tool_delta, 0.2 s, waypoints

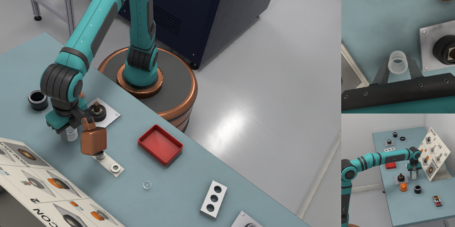R -184 829 535, 0 100 0, 62 0 79, 40. Camera 854, 12 78 61, 99 -15 0

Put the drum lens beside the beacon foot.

R500500502500500500497
